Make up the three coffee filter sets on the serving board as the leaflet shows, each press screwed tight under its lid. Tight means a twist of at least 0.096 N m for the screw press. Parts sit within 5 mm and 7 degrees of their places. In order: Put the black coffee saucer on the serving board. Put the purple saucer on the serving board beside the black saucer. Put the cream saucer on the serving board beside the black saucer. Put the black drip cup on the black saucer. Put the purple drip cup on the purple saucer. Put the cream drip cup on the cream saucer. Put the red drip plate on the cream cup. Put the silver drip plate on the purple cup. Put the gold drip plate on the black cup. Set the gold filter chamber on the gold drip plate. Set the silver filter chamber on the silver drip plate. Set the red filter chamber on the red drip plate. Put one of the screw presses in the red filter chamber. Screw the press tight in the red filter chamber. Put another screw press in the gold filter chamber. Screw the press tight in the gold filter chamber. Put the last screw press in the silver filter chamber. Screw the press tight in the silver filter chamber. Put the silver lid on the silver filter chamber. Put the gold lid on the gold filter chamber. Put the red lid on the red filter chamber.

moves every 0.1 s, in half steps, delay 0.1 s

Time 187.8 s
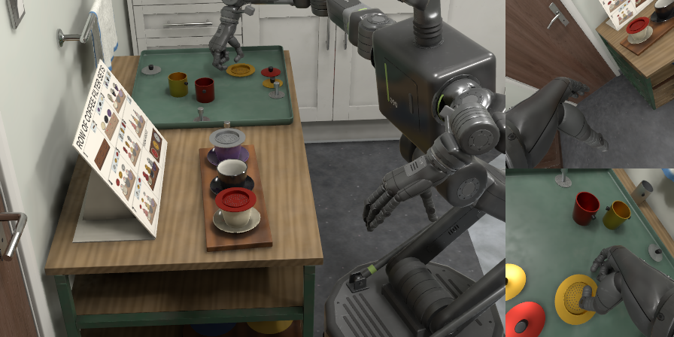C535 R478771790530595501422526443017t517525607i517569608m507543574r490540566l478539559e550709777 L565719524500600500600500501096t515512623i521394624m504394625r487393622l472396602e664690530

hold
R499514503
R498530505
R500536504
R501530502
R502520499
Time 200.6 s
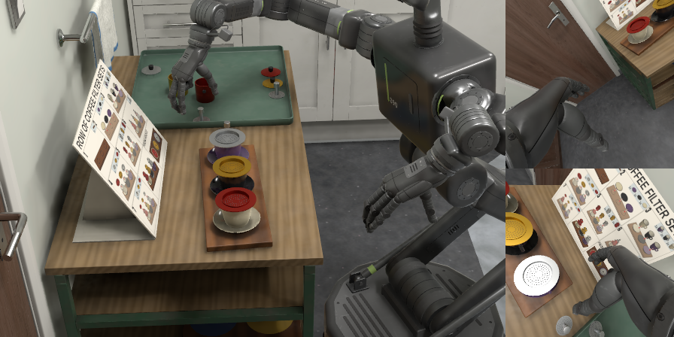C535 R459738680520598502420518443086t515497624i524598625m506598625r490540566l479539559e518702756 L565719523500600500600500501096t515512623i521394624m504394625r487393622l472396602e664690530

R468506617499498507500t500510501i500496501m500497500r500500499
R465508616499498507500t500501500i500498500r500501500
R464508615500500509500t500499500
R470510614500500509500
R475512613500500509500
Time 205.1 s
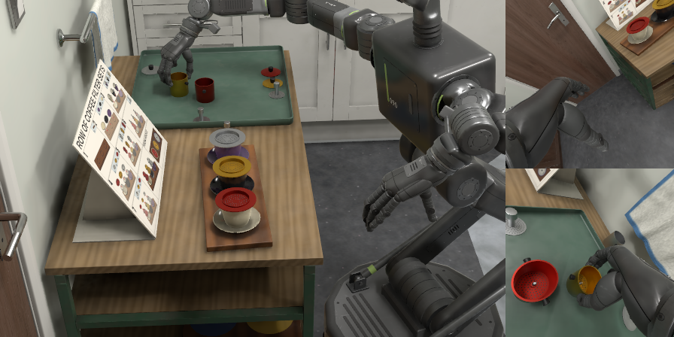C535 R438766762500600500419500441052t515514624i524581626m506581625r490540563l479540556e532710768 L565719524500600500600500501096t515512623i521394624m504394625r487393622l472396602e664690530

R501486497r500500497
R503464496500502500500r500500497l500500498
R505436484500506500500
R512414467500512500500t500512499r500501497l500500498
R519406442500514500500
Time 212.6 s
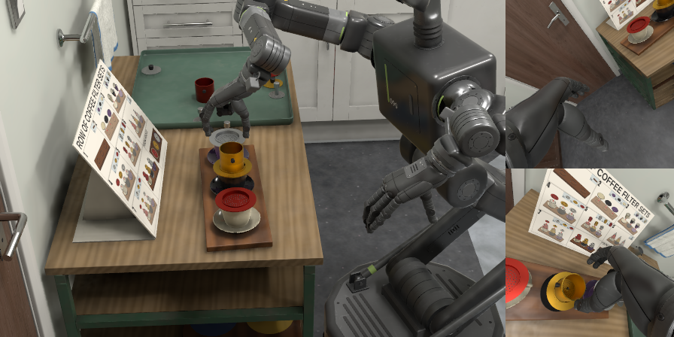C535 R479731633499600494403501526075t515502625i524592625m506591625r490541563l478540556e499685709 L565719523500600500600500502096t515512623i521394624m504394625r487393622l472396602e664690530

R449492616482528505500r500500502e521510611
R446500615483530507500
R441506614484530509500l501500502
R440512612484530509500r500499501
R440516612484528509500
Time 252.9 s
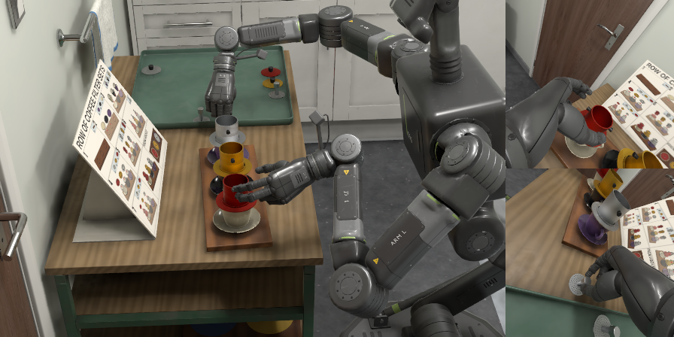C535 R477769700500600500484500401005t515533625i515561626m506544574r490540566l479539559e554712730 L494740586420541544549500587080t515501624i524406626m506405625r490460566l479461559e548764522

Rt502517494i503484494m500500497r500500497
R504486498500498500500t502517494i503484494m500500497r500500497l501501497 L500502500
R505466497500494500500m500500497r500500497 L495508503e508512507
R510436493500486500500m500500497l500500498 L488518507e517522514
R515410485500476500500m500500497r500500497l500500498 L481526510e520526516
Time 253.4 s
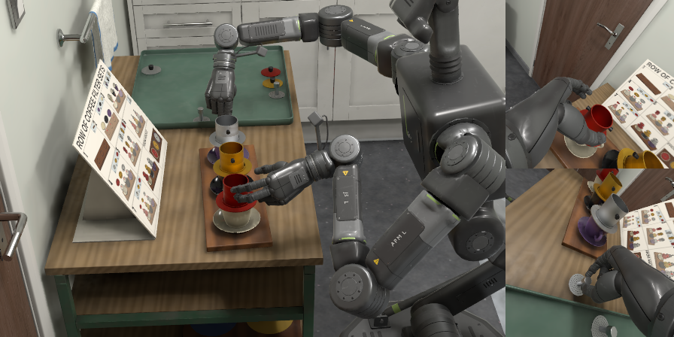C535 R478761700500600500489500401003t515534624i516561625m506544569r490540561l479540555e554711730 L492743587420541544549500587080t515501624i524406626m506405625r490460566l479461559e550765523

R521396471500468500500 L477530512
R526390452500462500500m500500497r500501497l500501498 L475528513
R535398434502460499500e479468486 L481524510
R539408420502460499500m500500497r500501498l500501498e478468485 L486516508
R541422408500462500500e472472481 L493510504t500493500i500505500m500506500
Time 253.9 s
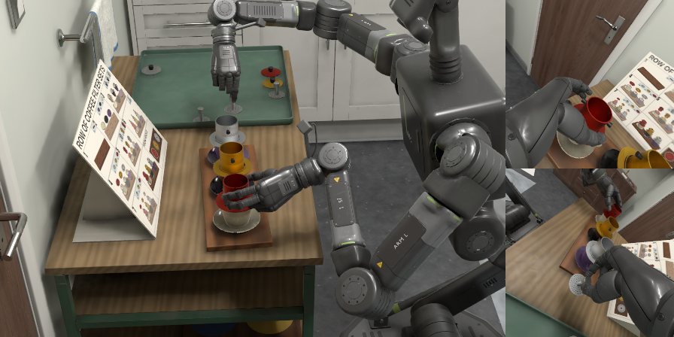C535 R484740688499600501517501402003t515534624i516561625m506544565r490541558l478541552e550704727 L487749590420541544548500587080t515501624i524406626m506405625r490460566l479461559e553768525

R538432398499462498500e463480474 L498504501t500488500i500510500m500511500
R534442391499460498500m500501498r500501499l500501499e458480468 Lt500488500i500511500m500512500
R530450386499460498500e449482459 Lt500496500i500501500m500502500
R529458385500460500500e445480452 Lt500487499i500505500m500506499r500500498l500499499
R530462386500462500500r499501499e445482448 Lt501477497i499510499m500510498r500500497l500500497
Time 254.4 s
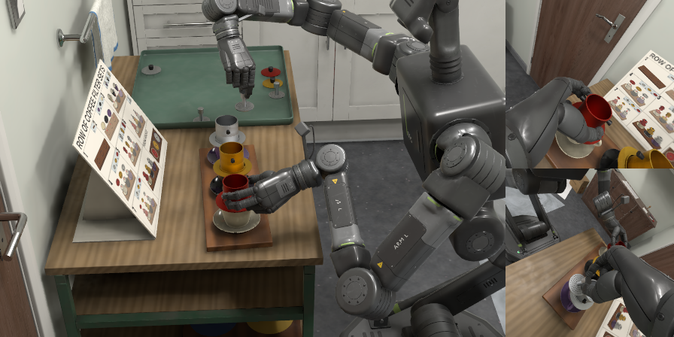C535 R492726660499600500551501414004t515534624i516561625m506545562r490542556l478542551e540699719 L487750590420541544549500587055t515486624i524416626m506417625r490460565l479461559e552769525

R526468384500462500500e442480438 Lt502471495i499515499m500514498r500500497l501500497
R520478380499462498500e434484424 Lt500503501i500502500m500501501r500500502l500500502
R508484375499460498500e435484412 Lt500504501r500500502l500500502
R502486376498462501500e432484398 Lt499505500
R495486376498460501500e437484386 Lr500500501l500500501
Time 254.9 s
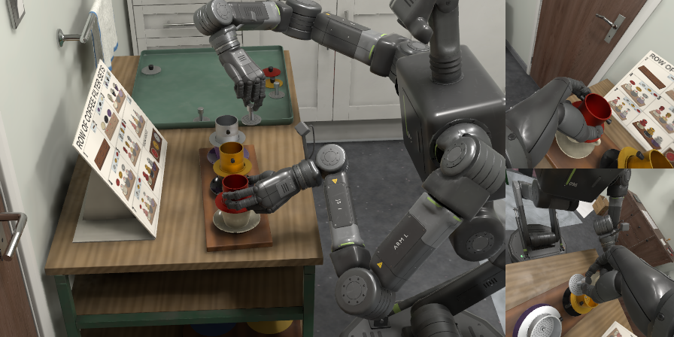C535 R495722634500600500574500432004t515534624i516561625m506545562r490543556l478542551e525695701 L487749590420541544549500587056t515489625i524418626m506418626r490460565l479461559e552768525

R490490376500462500500e441488373 L502498499
R485500374500462500500e449492362 Lt500499500
R481512376500462500500e461496355
R476524383498462501500e470500351 Lt500498500
R473530394499466503500e482504353
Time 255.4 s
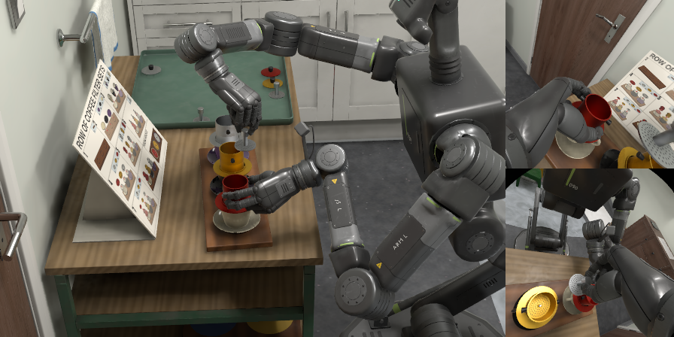C535 R490724602501600500592499462004t515534624i516561625m506545562r490543556l478542551e513693668 L487749590420541544549500587056t515489624i524419626m506418626r490460566l478461560e552768525

R475536416499472503500e494510374
R481536440501476502500 Lt501498500m500500499
R488530465501484502500
R497516486 Lt501498500
hold
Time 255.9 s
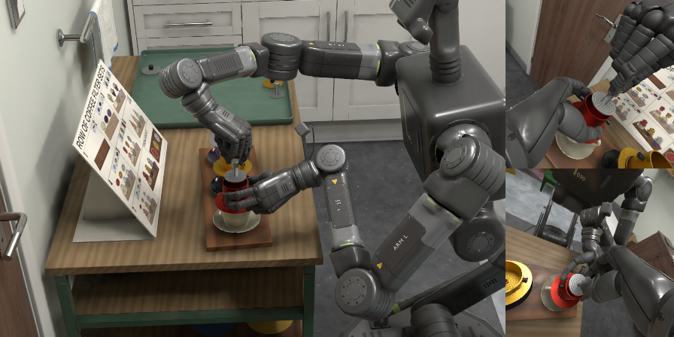C535 R486730591500600500597500475004t515534624i516561625m506545562r490543556l478542551e513695647 L487749590420541544549500587056t515489624i524419626m506418625r490460566l478461560e552768525

R502498504498500501500 Lt500498500
hold
Lt500497500
Li500500499
hold
hold
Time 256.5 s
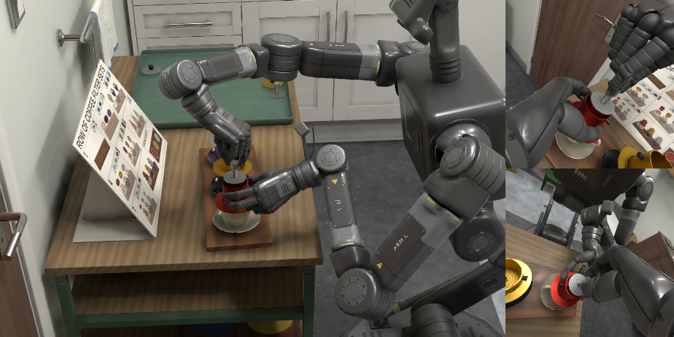C535 R486731591500600500597500475004t515534624i516561625m506545562r490543556l478542551e513695647 L487749590420541544549500587055t515488624i524418625m506418625r490460566l478461560e552768525

L502496504
R502498504 Li500501501
Rt503516495r500501500 Lm501501501
hold
hold
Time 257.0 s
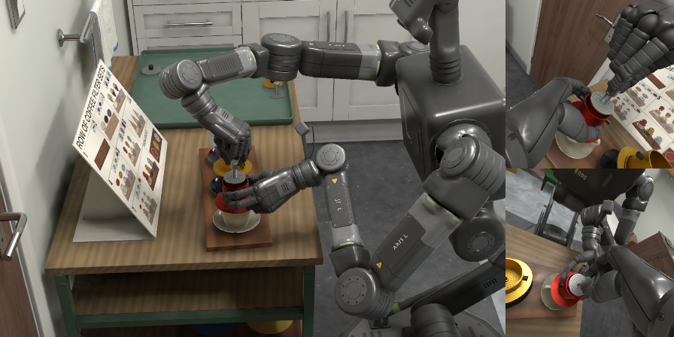C535 R486731592500600500597500475004t516534624i516560625m506545562r490543556l478542551e513695648 L487749590420541544549500587055t515488624i524418626m507418626r490460566l478461560e552768525

Lm500502500
hold
R504502498
R505504497499500503500 Li499502500m500502499
R505506497
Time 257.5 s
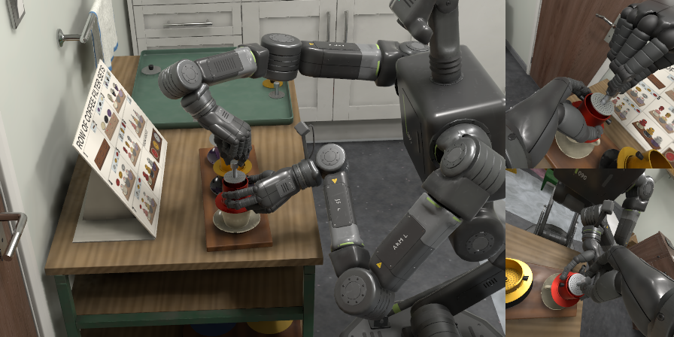C535 R486731591500600500597500475004t517534624i516560625m506545562r490543556l478542551e513695648 L487749590420541544549500587055t515488624i524418626m507418626r490460566l478461560e552768525

R504504500 Lt500499500
hold
Lm499501500
hold
Lt501498500i501501499
hold
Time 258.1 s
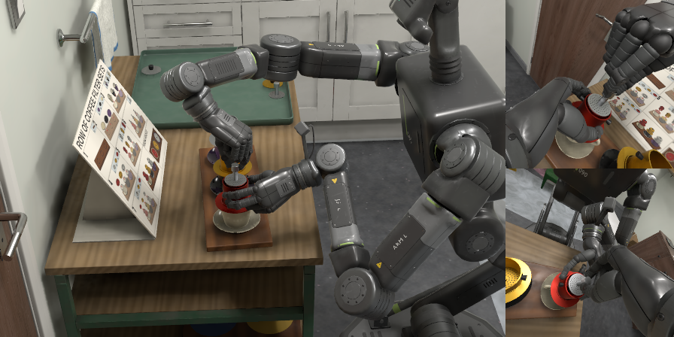C535 R487732591499600499597501475004t517534624i516560625m506545562r490543556l478542551e513696649 L487749590420541544549500587055t515488624i523419626m506419625r490460566l478461560e552768525

R503500501
R503502501
R503508501
R504512503 Lm501501499
R504518503 Lt500497499
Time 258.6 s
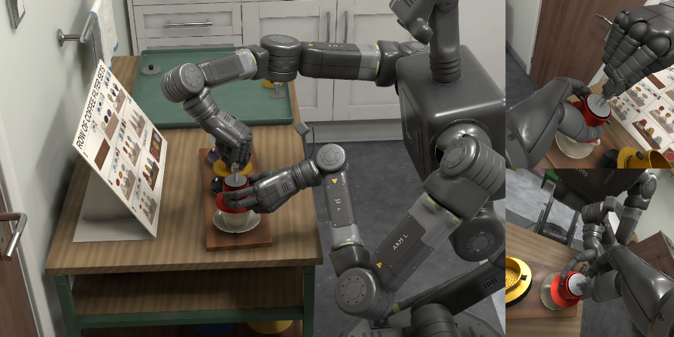C535 R487734591499600499597501475004t517534624i516560625m506545562r490543556l478542551e513697649 L487749590420541544549500587055t515488624i524419625m506419625r490460566l478461560e552768525

R504524503 Lt500497500
R503528501 Li500501501m500501500
R503528501
R503520501 Lt500497500i499501501
R503512501t500516495
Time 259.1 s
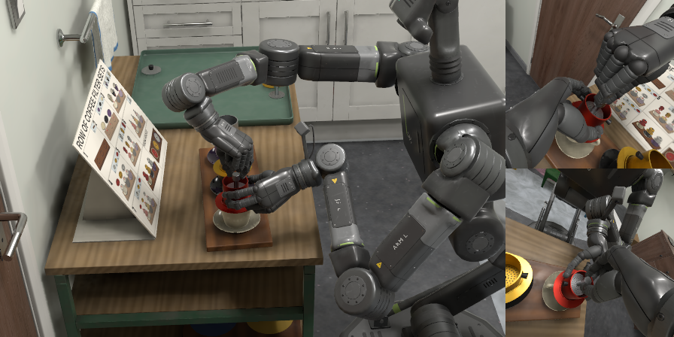C535 R487740591499600499597501475004t517534624i516560625m506545562r490543556l478542551e512701650 L487749590420541544549500587055t515488624i524418626m507418625r490460566l478461560e552768525

R503506501
hold
Lm500501501
Li500501499
hold
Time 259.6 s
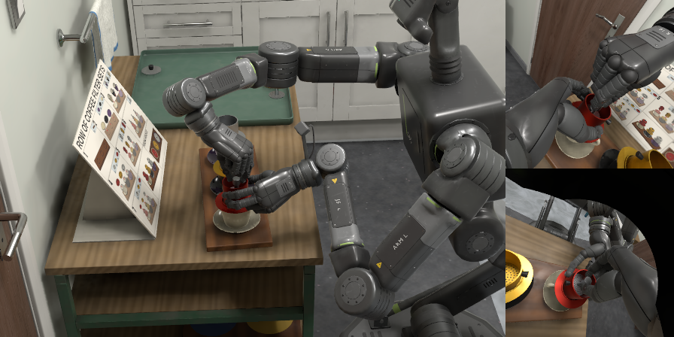C535 R487741591499600499597501475004t516534624i516560625m506545562r490543556l478542551e512701650 L487749590420541544549500587055t515488624i523418626m506418626r490460566l478461560e552768525

hold
hold
R501496497
Lm499502499
hold
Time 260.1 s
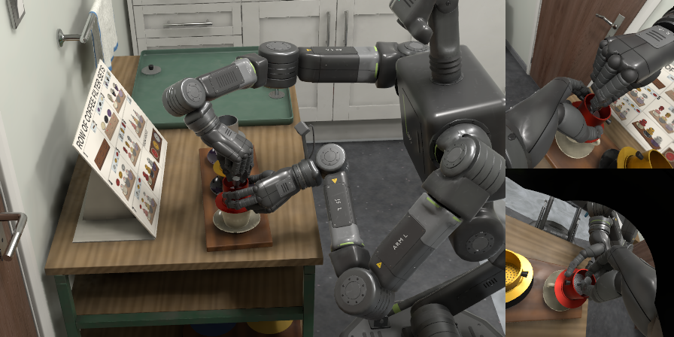C535 R487741591499600499597501475004t516534624i516560625m506545562r490543556l478542551e512701650 L487749590420541544549500587055t515488624i523418625m506418626r490460566l478461560e552768525

R500498500
Li501502500
hold
Lm501501500
hold
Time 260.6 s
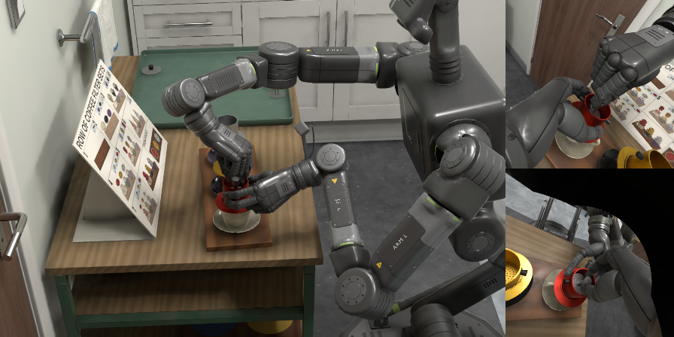C535 R486741591499600499597501475004t516534624i516560625m506545562r490543556l478542551e512701649 L487749590420541544549500587054t515488624i524419625m506418625r490460566l478461560e552768525

hold
R502498504
R502500504 Li499501501
R502504504
R503508501 Lt500498499
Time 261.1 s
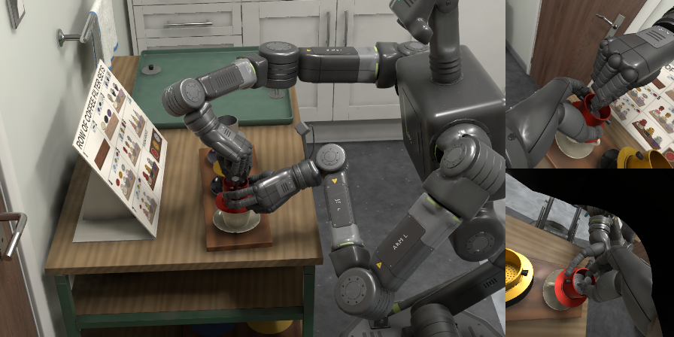C535 R486742591499600499597501475004t516534624i516560625m506545562r490543556l478542551e512701650 L487749590420541544549500587055t515488624i524418626m507418625r490460566l478461560e552768525

R503512501
R503512501
Rt502516494 Li500501499
hold
Lt501498500
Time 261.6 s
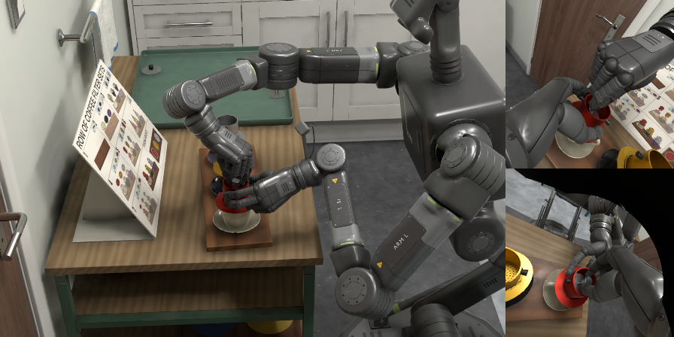C535 R487743591499600499597501475004t516534624i516560625m506545562r490543556l478542551e512702650 L487749590420541544549500587055t515488624i524419625m507418625r490460566l478461560e552768525

Lt501498501
hold
R502502504e500494500 Lt500497501
R502496504 Lm499502499
R502490504
R503484501
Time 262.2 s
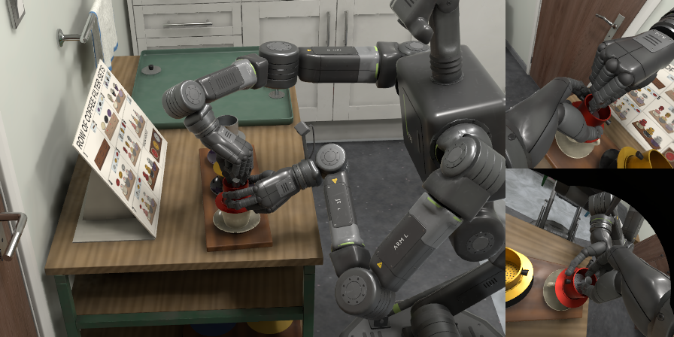C535 R486742591499600499597501475004t516534624i516560625m506545562r490543556l478542551e512701650 L487749590420541545549500587055t515488625i524419625m506419625r490460566l478461560e552768525

Lm500501500
R504494500 L503498501
hold
hold
Lt500497499
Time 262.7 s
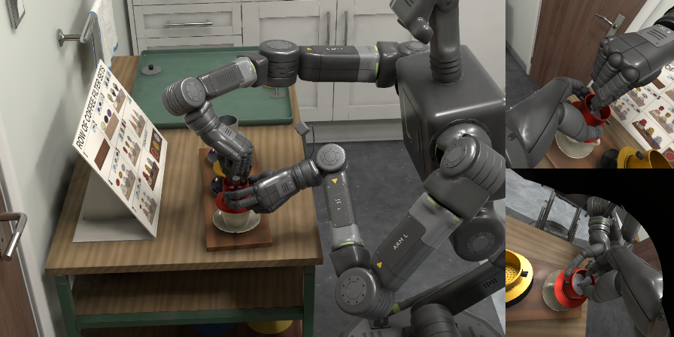C535 R487741591499600499597501475004t516534624i516560625m506545562r490543556l478542551e512700650 L487749590420541544549500587055t515488625i524419625m506418625r490460566l478461560e552768525

hold
Li500500501
R500498500
hold
R500500500 Li500501500m501501501
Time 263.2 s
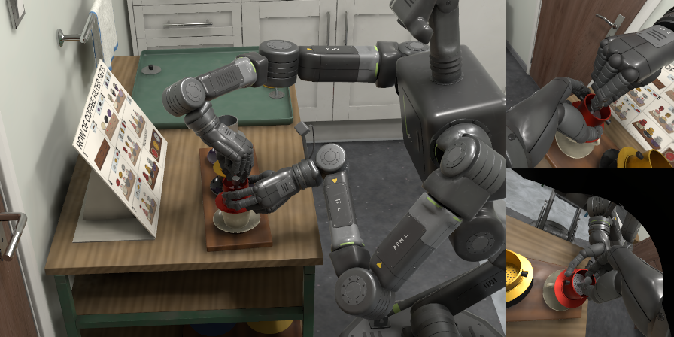C535 R486741591499600499597501475004t516534624i516560625m506545562r490543556l478542551e512700650 L487749590420541544549500587055t515488624i524418626m506418625r490460566l478461560e552768525

R501502502
R501508502 Li500500499
R501514502 Lt500498500m500502500
R501514502
hold
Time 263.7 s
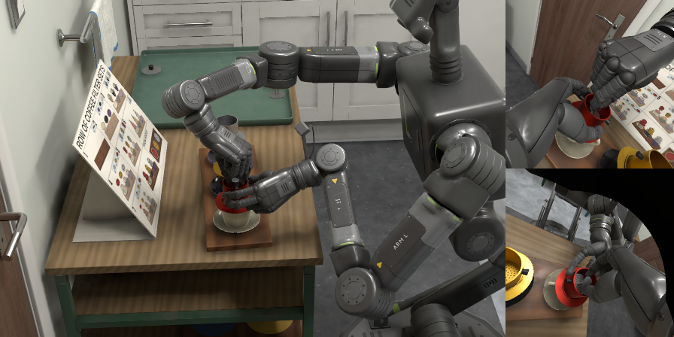C535 R486743591499600499597501475004t516534624i516560625m506545562r490543556l478542551e512702650 L487749590420541544549500587055t515488624i524418625m507418626r490460566l478461560e552768525

R501500502 Li500501500m500502499
Lt500498501m499502499
Li500502500
R503498501500508500500 Lt500494500i500503500m499504499
R503500501502544499500 Lt501484498i499508500m500508499r500499498l501500498
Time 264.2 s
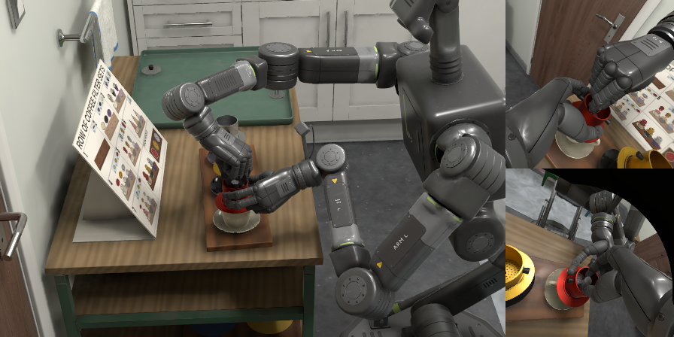C535 R486744591499600499597501474004t516534624i516560625m506545562r490543556l478542551e512702650 L487749590420541544549500587054t515487625i524418625m506418625r490460566l478461560e552768525

R503500501502586499500e497506592 Lt502473494i499513499m500513497r500500497
R501500502500614500500 Lt502471493i499514498m500515496l501500497
R502498504498624501500e512494632 Lt502471493i499516498m500516496r500500497l501500497
R501498502498624501500 L503498501r500500497
R501498502498622501500e528464603 Lr500500497l500500498
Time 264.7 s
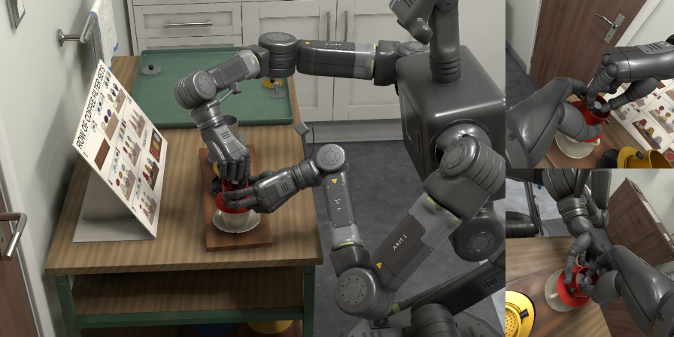C535 R486744591499600501553502415004t516534624i516560625m506545562r490543556l478542551e513702676 L487749591420541545549500587051t515485624i524419625m507419625r490460562l479461556e552768525

R502498499498614501500e531442579 Lr500500497l500500498
R503498501498604501500 L504500498
R503498501498596501500e526422527 L504500498r500499497l500499498
R500498500498590501500
R500498500498588501500 L502498499498498501500
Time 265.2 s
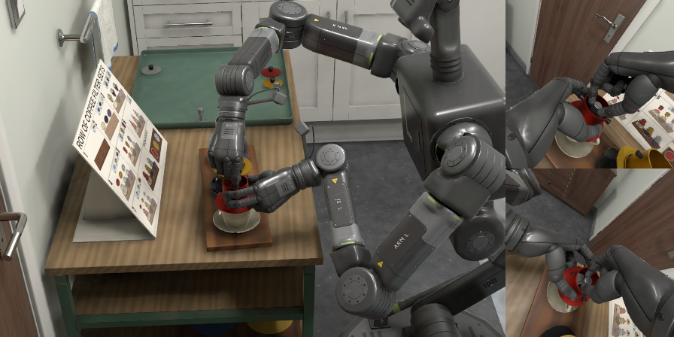C535 R486744591500600501462501408004t516534624i516560625m506545562r490543556l478542551e520686687 L487749591420541545549500587051t516485624i525420625m507419625r490459558l479460553e553768525

R502498499500586500500e511444478 Lt501471493r499499498l500499499
R503498501501590502500t502510497i501488496e494486472
R500498500501596502500t501506499i500493498e481510460
R500498500501606502500t501507499i500492498 Lt501470493i498514498m499515497r500498499l500499499
R500500500500614500500t501509498i501490497
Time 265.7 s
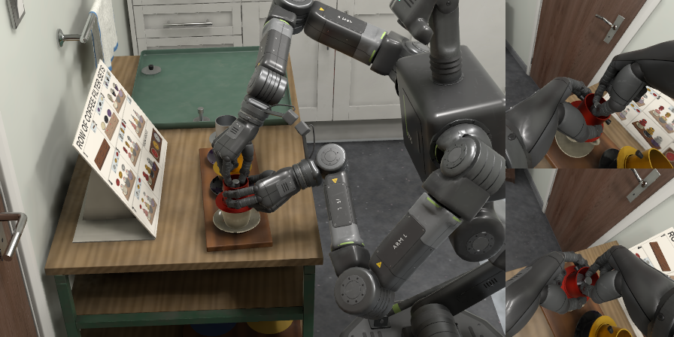C535 R486744591500600500409500459005t517533624i516561625m506545562r490543556l478542551e519681679 L487749591420541544548501588051t515486624i524420625m507420625r490458556l478459552e552769526

R503500501500622500500t501511496i502488496e489476395
R503500501500622500500t501512496i502487496 L503500496
R503500501503624501500t500514495i502486495e498488383
R503500501503624501500t500511497i502488496e505494382
R501498502503624501500t500509497i502490497
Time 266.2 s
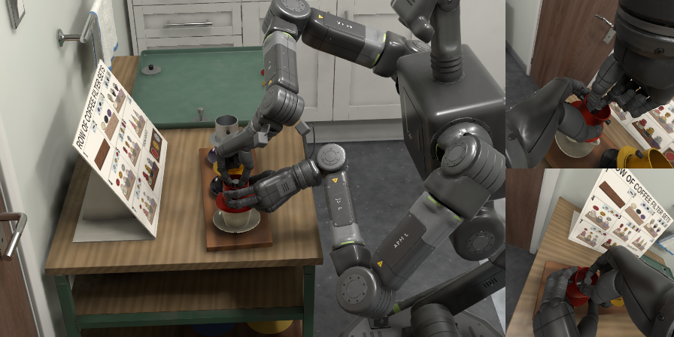C535 R486744591500600500411500546004t517533624i516560625m506545562r490543556l478542551e518677653 L487749591420541544548501588051t515486624i524420625m506420625r490457556l478458551e552768526

R501500502500624500500t500511497i502489497e493550415
R504500503500624500500t500514496i501487496
R504502503500620500500t501516495i502486495e503540430
R504500503502582499500t501517494i502484494e514504449
R503500501500538500500
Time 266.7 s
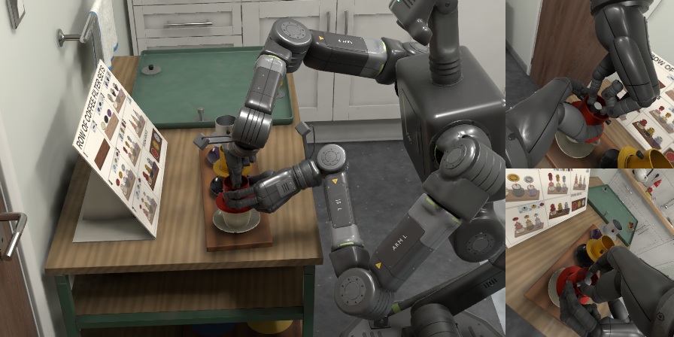C535 R486744591500600500496500600004t517533624i516559625m506545562r490543556l478542551e518684636 L487749590420541544548500588051t515486624i524420625m506420625r490457556l478458551e552768526

hold
hold
R501498502t500514496i502488496
R503496501t500505499i501495499
R505488502500500500500t500499500i500501500 L499500503
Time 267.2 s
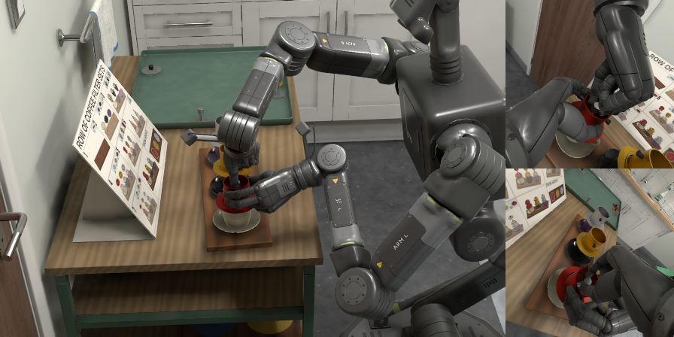C535 R487744591500600500500500600006t517532625i516560625m506545562r490543556l478542551e518684635 L487749590420541544548500588051t515486624i524420625m506420625r490457556l478458551e552768526

R505480504499492498500t500499500 L498500505
R505482504497454499500t500499500i500501500e494490535
R502488504497412499500e487492557
R501494502498384501500t499499500i499502500m500499504r500498503l500498503e500462568
R499496503500380500500r500499503l500499503e510440574
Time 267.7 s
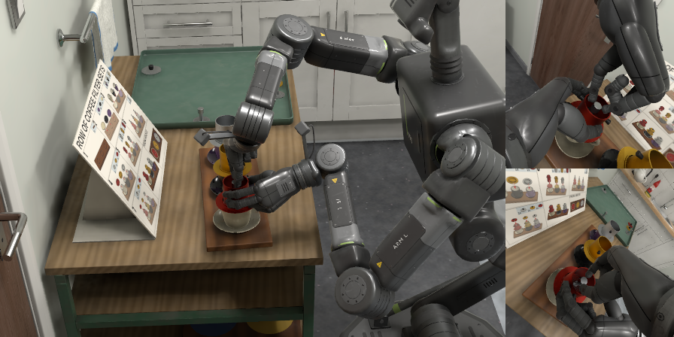C535 R487741592501600500455501589007t517531625i516561625m506545563r490543556l478542551e517681643 L487750591420541544548501588051t515486624i524420625m506420625r490457556l478458551e552769526

R500494504500376500500m500499508r500498507l501498506
R504496503500378500500t499500500m500500505r500500504l501500504
R504498503498378501500
R501498502498378501500m500500502r500500502l500500502
R501500502499378498500m500500502r500500502
